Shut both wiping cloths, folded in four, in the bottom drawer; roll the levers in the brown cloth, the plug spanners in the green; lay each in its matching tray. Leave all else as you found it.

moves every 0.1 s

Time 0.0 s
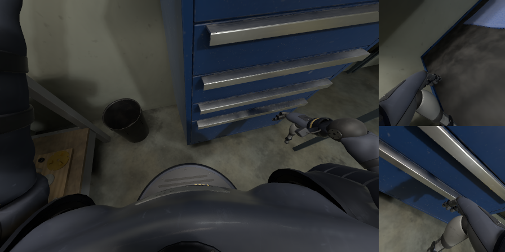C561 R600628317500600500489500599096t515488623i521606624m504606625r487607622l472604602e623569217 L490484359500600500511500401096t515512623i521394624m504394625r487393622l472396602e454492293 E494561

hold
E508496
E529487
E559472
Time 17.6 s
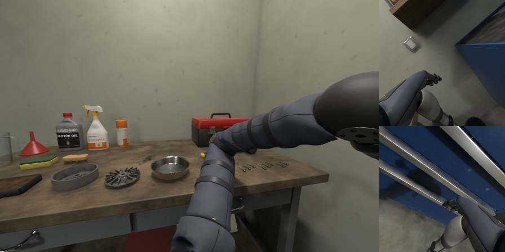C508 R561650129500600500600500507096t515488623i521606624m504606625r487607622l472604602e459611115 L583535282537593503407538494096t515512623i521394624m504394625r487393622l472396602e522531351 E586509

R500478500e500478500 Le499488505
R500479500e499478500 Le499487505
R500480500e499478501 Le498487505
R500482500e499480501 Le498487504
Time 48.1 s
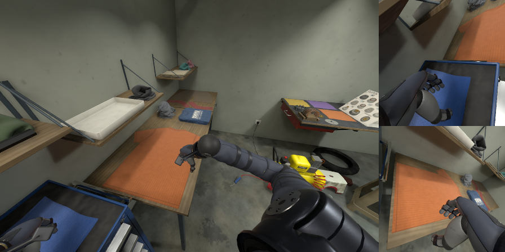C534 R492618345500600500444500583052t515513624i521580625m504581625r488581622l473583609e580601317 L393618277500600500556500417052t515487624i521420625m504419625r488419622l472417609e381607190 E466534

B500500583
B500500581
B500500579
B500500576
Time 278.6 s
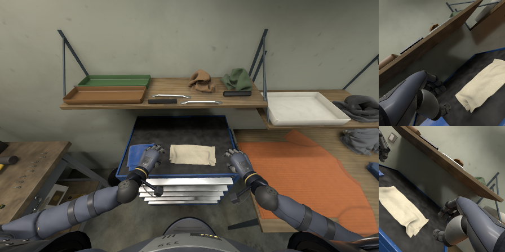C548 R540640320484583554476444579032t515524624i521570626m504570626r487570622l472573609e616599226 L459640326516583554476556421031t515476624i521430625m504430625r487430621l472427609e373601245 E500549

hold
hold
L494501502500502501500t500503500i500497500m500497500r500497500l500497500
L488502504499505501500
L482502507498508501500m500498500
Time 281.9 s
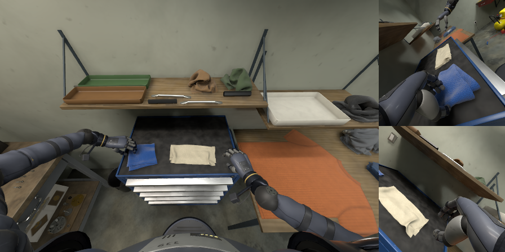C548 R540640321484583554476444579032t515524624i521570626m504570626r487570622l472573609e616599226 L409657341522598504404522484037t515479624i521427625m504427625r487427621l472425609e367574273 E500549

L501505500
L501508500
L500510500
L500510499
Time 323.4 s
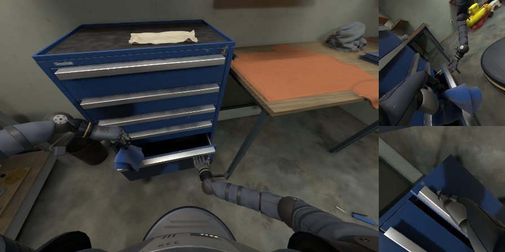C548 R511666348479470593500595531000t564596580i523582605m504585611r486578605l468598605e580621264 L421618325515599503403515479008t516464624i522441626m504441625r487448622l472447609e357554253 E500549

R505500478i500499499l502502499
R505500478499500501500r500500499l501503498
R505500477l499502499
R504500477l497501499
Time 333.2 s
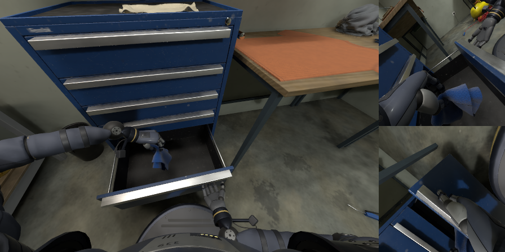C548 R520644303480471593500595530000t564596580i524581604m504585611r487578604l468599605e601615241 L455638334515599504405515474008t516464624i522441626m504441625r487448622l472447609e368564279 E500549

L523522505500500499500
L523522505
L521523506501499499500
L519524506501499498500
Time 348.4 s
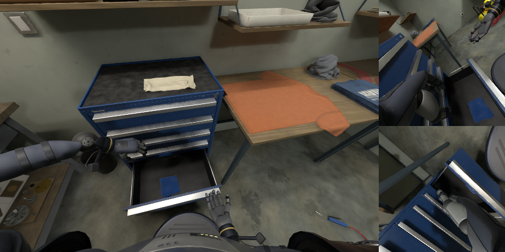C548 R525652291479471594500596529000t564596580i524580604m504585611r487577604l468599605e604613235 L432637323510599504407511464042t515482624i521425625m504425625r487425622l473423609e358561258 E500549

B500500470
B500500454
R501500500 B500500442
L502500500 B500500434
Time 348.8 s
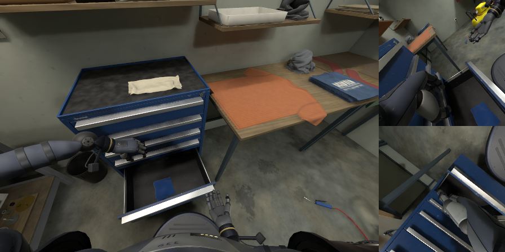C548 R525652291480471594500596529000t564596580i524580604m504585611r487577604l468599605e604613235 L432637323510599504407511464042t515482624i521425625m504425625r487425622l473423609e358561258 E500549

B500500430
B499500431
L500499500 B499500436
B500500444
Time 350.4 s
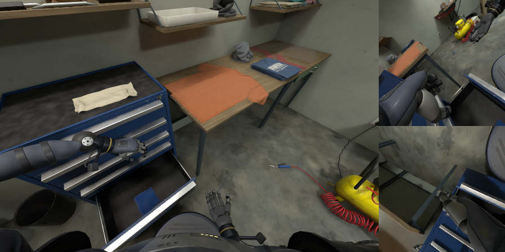C548 R525652291479471594500596529000t564596580i524580604m504585611r487577604l468599605e604612235 L431637323510599504407511464042t515482624i521425625m504425625r487425622l473423609e358561257 E500549

R500478500e500479500 L500478499e500479500
R500473500e502477500 L500473500e499476499
R500475500e502478500 L500475500e500478499
R500478500e501479500 L500478500e500479500
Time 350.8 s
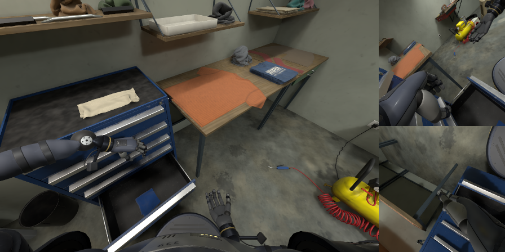C548 R525650291479471594500596529000t564596580i524580604m504585611r487577604l468599605e604612235 L431635323510599504407511464042t515482624i521425625m504425625r487425622l473423609e358561257 E500549

R500479500e500479500 L500480500e500479500
R500479500e500479500 L500479500e500479500
R500480499e500479500 L501480500e500480500
R500480499e500479500 L501480500e500479500
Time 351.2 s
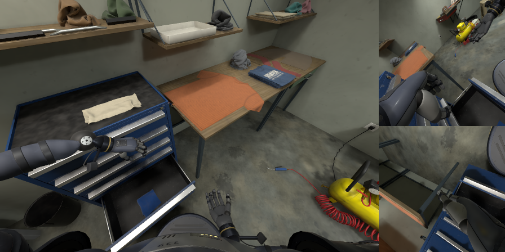C548 R525651291479471594500596529000t564596580i524580604m504585611r487577604l468599605e604612235 L432636323510599504407511464042t515482624i521425625m504425625r487425622l473423609e358561257 E500549

R500479500e500479500 L500479500e500479500
R500478501e500479500 L500478500e500478499
R500479500e500479500 L500480499e500479500
R500480500e500479500 L500480500e500479500
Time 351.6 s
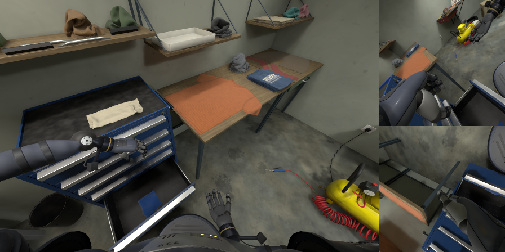C548 R525650291479471594500596529000t564596580i524580604m504585611r487577604l468599605e604612235 L432636323510599504407511464042t515482624i521425625m504425625r487425622l473423609e358561257 E500549

R500480500e500479500 L500479500e500479500
R500478500e500479500 L500478500e500479500
R500479500e500479500 L500479500e500479500
R500479500e500479500 L500479500e500479500
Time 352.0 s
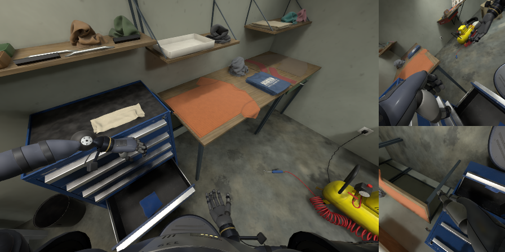C548 R525651291479471594500596529000t564596580i524580604m504585611r487577604l468599605e604612235 L432636323510599504407510464042t515482624i521425625m504425625r487425622l473423609e358561257 E500549

R500479500e500479500 L500479500e500479500
R500479500e500479500 L500479500e500479500
R500481500e500479500 L500481500e500480501
R500485500e498480500 L500485500e501481502
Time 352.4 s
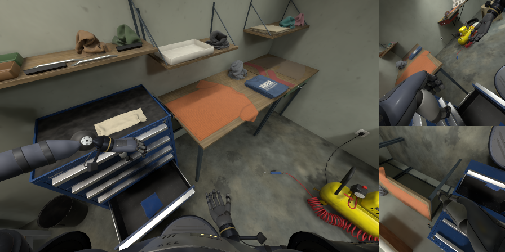C548 R525651291479471594500596529000t564596580i524580604m504585611r487577604l468599605e604612235 L431636323510599504407510464042t515482624i521425625m504425625r487425622l473423609e358561257 E500549

R500490500e499486500 L500490500e501486501
R500495500 L500495500
hold
hold
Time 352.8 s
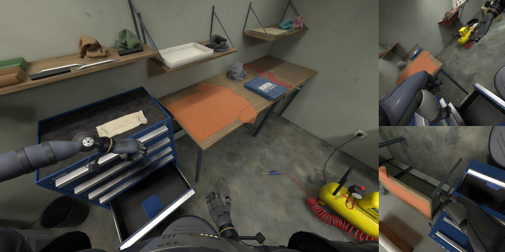C548 R525652291479471594500596529000t564596580i524580604m504585611r487577604l468599605e604613235 L432637323510599504407510464042t515482624i521425625m504425625r487425622l473423609e358561258 E500549

hold
hold
L498493504500500501500t500505500i500495500m500495500r500494499l500495500
L496487509500500502500
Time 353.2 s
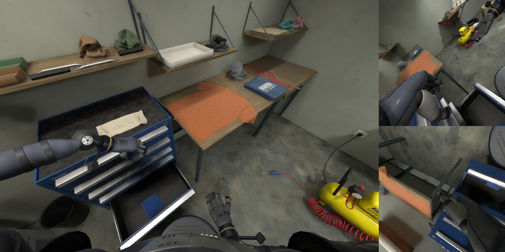C548 R525652291479471594500596529000t564596580i524580604m504585611r487577604l468599605e604613235 L431635324509600504407510464047t515484624i521422625m504422625r487422622l473420609e358561258 E500549

L493481515500499503500l500496500
L491477519500499504500
L489475524500499505500l500499500
L487476528500499505500
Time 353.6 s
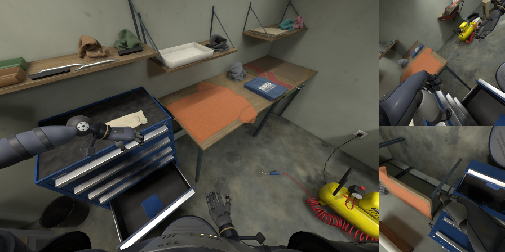C548 R525652291479471594500596529000t564596580i524580604m504585611r487577604l468599605e604613235 L427627331503600504407505463052t515487624i521420625m504420625r487419621l472417609e359559260 E500549

L484482533500498505500
L481490535500497504500
R500500500 L478495535500496502500
L476498534500495501500
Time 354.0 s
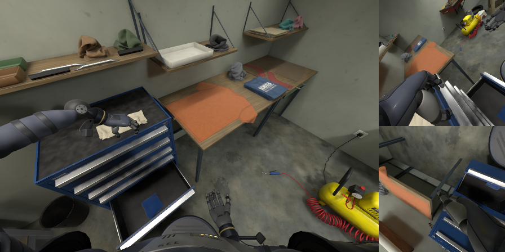C548 R525652291479471594500596529000t564596580i524580604m504585611r487577604l468599605e604613235 L418622348498600504409500459052t515487624i521420625m504420625r487419621l472417609e362560267 E500549

L475499533501495500500
L475499532501496500500
L475501533500496500500
L476503534500496501500
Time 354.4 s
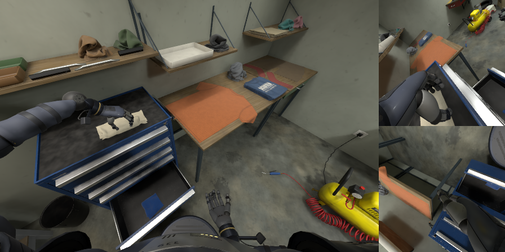C548 R525652291479471594500596529000t564596580i524580604m504585611r487577604l468599605e604613235 L407622362498600504412500453052t515487624i521420625m504420625r487419621l472417609e365562275 E500549

L477508533501496501500
L478512531501496501500
L480516527501496501500
L483516523501497500500
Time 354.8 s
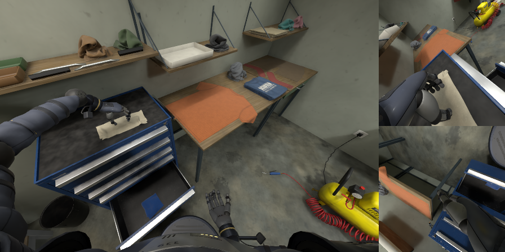C548 R525652291479471594500596529000t564596580i524580604m504585611r487577604l468599605e604613235 L398628375497600505415500448052t515487624i521420625m504420625r487419621l472417609e372565285 E500549

L486514518501498500500
L489511513501498501500
L494506507
hold
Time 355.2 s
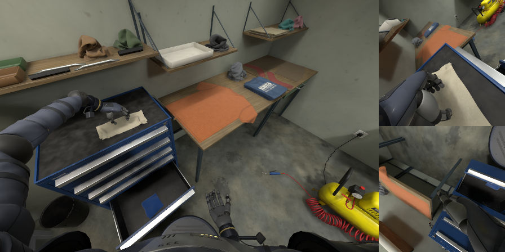C548 R525652291479471594500596529000t564596580i524580604m504585611r487577604l468599605e604613235 L394632380497600505416500446052t515487624i521420625m504420625r487419621l472417609e378568290 E500549

hold
hold
hold
hold
L500500501
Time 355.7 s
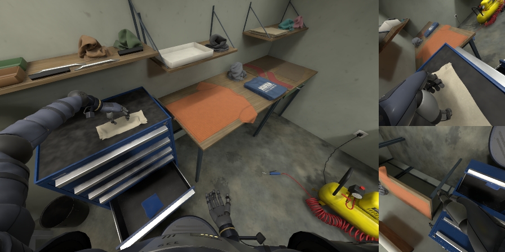C548 R525652291479471594500596529000t564596580i524580604m504585611r487577604l468599605e604613235 L394631380497600505416500446052t515487624i521420625m504420625r487419621l472417609e378568290 E500549

hold
L501499501
hold
L500500500
hold
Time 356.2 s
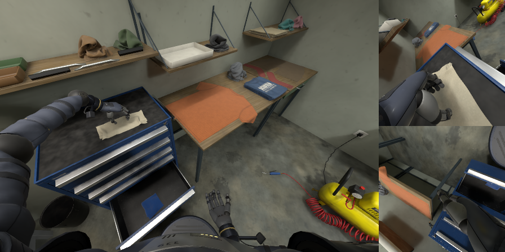C548 R525652291479471594500596529000t564596580i524580604m504585611r487577604l468599605e604613235 L394631380497600505416500446052t515487624i521420625m504420625r487419621l472417609e378568290 E500549

L500503499
L499507499
L499510498499500500500
L499511498
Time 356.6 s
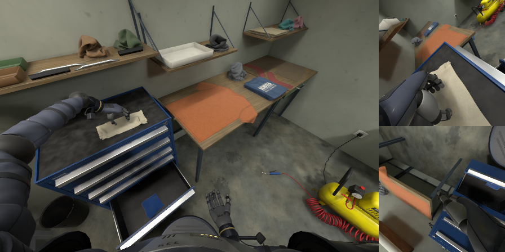C548 R525652291479471594500596529000t564596580i524580604m504585611r487577604l468599605e604613235 L394634380497600505416500446052t515487624i521420625m504420625r487419621l472417609e378569291 E500549

L499509498
hold
hold
hold
L500500500
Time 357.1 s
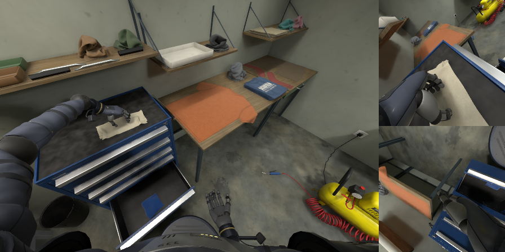C548 R525652291479471594500596529000t564596580i524580604m504585611r487577604l468599605e604613235 L393636379497600505416499446052t515487624i521420625m504420625r487419621l472417609e379570291 E500549

hold
L500501500
L500502500
L500503500
L500504500
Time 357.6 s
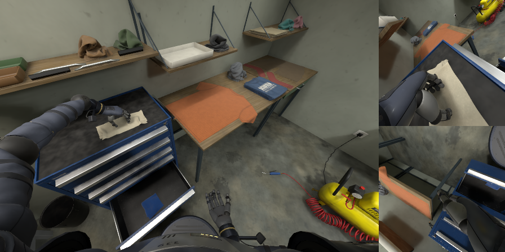C548 R525652291479471594500596529000t564596580i524580604m504585611r487577604l468599605e604613235 L393637379497600504416499446052t515487624i521420625m504420625r487419621l472417609e379571291 E500549

L500504500
L500503500
L500503500
L500504500
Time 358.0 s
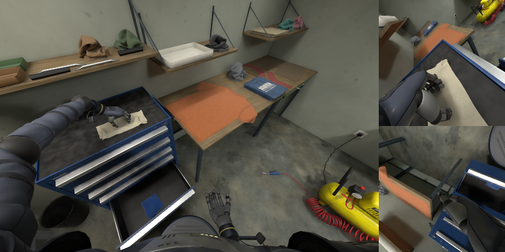C548 R525652291479471594500596529000t564596580i524580604m504585611r487577604l468599605e604613235 L393638380497600505416500446052t515487624i521421625m504420625r487419621l472417609e379571291 E500549

hold
hold
Lt500495500i500505500m500505500r500505500l500505500
L499504500
Lt500495500m500505500r500505500l500505500
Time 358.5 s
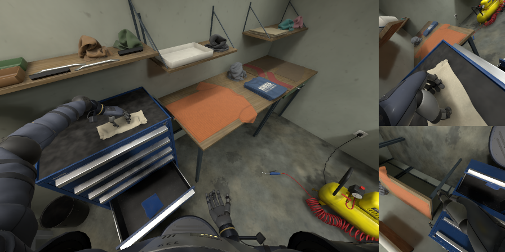C548 R525652291479471594500596529000t564596580i524580604m504585611r487577604l468599605e603613235 L393638380497600505416500446045t515483624i521423625m504424625r487423621l472422609e379571291 E500549

Lt500496500i500505500m500505500r500505500l500505500
Lt500496500m500505500l500505500
L498505499i500505500m500505500r500504500l500505500
Lt500496500m500505500r500504500l500505500
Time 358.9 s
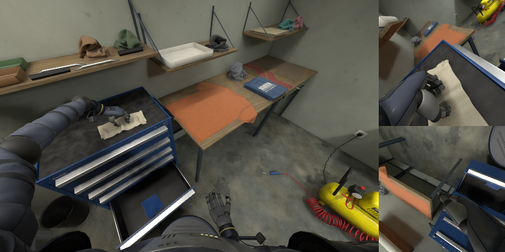C548 R525652291479471594500596529000t564596580i524580604m504585611r487577604l468599605e603613235 L393638380497600505416501446037t515480624i521426625m504430625r487428621l472428609e380571292 E500549

Lt500496500i500504500m500505500r500504500l500505500
Lt500496500i500504500m500505500r500504500l500505500
Lt500496500i500504500m500505500r500504500l500505500
Lt500496500i500504500m500505500r500504500l500505500
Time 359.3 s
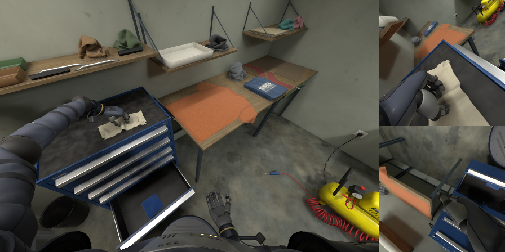C548 R525652291479471594500596529000t564596580i524580604m504585611r487577604l468599605e603613235 L393638380497600505416501446028t515476624i521429625m504436625r487434621l472434609e380571292 E500549

Lt500496500i500504500m500505500r500504500l500505500
Lt500496500i500504500m500505500r500504500l500505500
Lt500495500i500504500m500505500r500504500l500505500
Lt500495500i500504500m500505500r500504500l500505500
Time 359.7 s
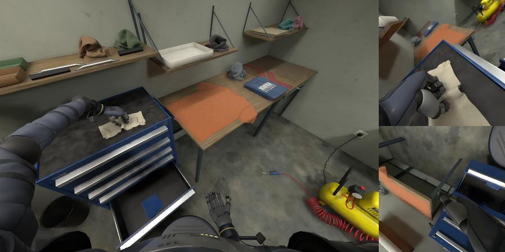C548 R525652291479471594500596529000t564596580i524580604m504585611r487577604l468599605e603613235 L393638380497600505416500446018t515471624i521433625m504442625r487439621l472441609e379571292 E500549

L498504499t500495500i500504500m500505500r500504500l500505500
Lt500495500i500504500m500505500r500504500l501505500
L499505499t500495500i500504500m500505500r500504500l501506500
L499505499t500495500i500504500m500506500r500504500l500505500
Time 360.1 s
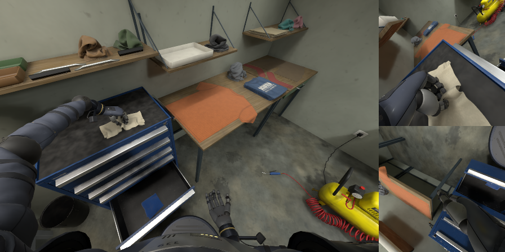C548 R525652291479471594500596529000t564596580i524580604m504585611r487577604l468599605e603613235 L393638380497600505416500446009t514467625i521437625m504448626r487444621l473447609e380571292 E500549

Lt500494499i500504500m500506499r500505500l500505500
Lt501493499i500505500r500505500
Lt501497499i500505500m500502499r500505500
Li500506500r500505500
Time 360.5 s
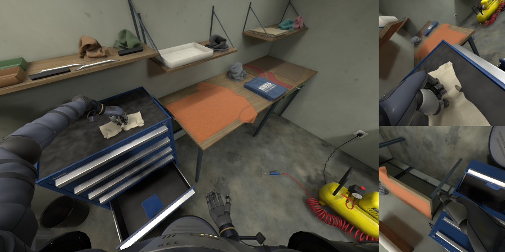C548 R525652291479471594500596529000t564596580i524580604m504585611r487577604l468599605e603613235 L393638380497600505416500446006t515466625i521441626m504449627r487450621l472451609e379571292 E500549

Li500506500
Lr501503500
Lt500492498i500503498m500504498
Lt501487497i500505498m501505498
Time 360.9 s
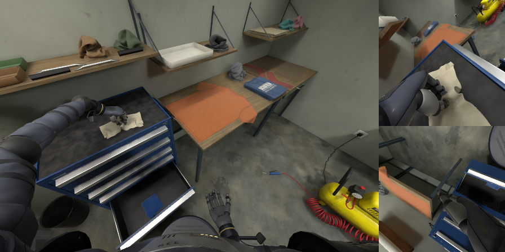C548 R525652291479471594500596529000t564596580i524580604m504585611r487577604l468599605e603613235 L393638380497600505416500446004t515466625i521444626m503449626r488453622l472451609e379571292 E500549

Lt501486496i500506497
Lm501506498
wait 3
Lt501484495i499507498m500506497
Lt502477491i499511496m500508495
L498504499
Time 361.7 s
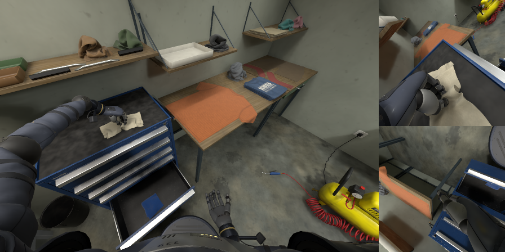C548 R525652291479471594500596529000t564596580i524580604m504585611r487577604l468599605e603613235 L393638380497600505416500446001t515463624i521444625m503450626r488453622l472451609e379571292 E500549

hold
hold
L500504499
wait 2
L500498500
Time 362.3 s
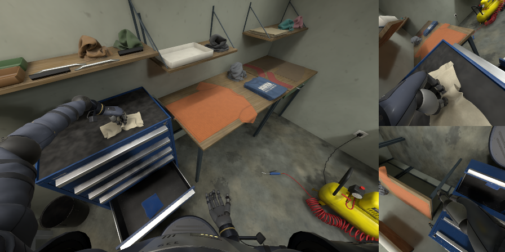C548 R525652291479471594500596529000t564596580i524580604m504585611r487577604l468599605e604613235 L393638380497600505416500446000t515462624i521444625m502450626r488453622l472451609e380571291 E500549

L501495500
L501490500500501500500
L501485499
L502480499
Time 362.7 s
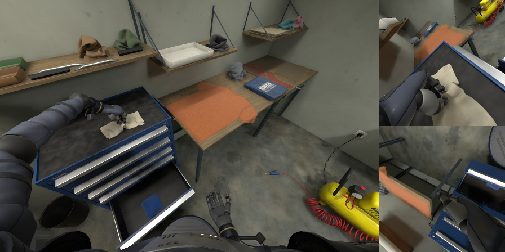C548 R525652291479471594500596529000t564596580i524580604m504585611r487577604l468599605e604613235 L394634379497600505415500447000t517460623i521444625m502450626r488453622l472451609e378569290 E500549

L503479499
L502479500
L501479499
L501479499
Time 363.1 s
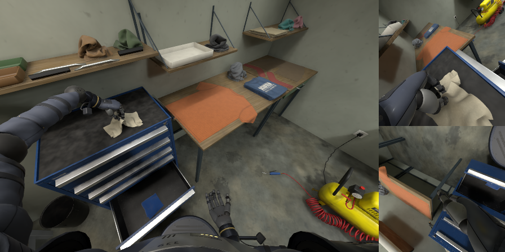C548 R525652291479471594500596529000t564596580i524580604m504585611r487577604l468599605e604613235 L395625379497600505415500447000t517460623i521444626m502450626r488453622l472451609e376565289 E500549

L501479498
L501479498
L502479498
L501478498
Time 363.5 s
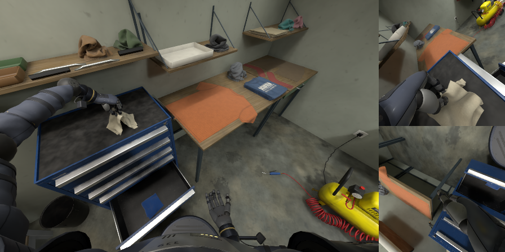C548 R525652291479471594500596529000t564596580i524580604m504585611r487577604l468599605e604613235 L395616378497600505415500447000t517460623i521444626m502450626r488453622l472451609e374561288 E500549

L501478498
L501479498
L502480498
L502481498
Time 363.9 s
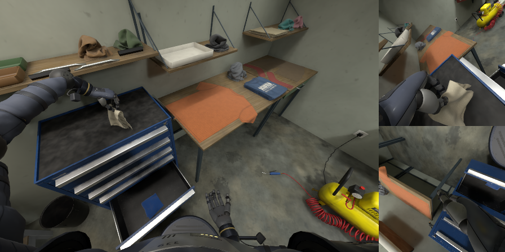C548 R525652291479471594500596529000t564596580i524580604m504585611r487577604l468599605e604613235 L396607378497600505415500447000t517460623i521444626m502450626r488453622l472451609e373558287 E500549

L502482498
L501486499
L500490499
L500495500
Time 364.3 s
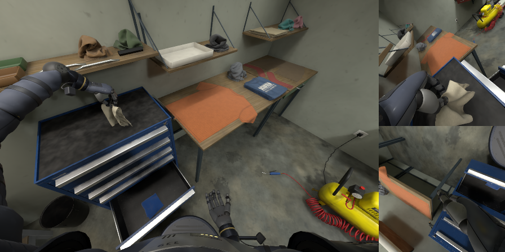C548 R525652291479471594500596529000t564596580i524580604m504585611r487577604l468599605e604613235 L396601377497600505415500447000t517460623i521444626m502450626r488453622l472451609e372556286 E500549

hold
L501499500
hold
hold
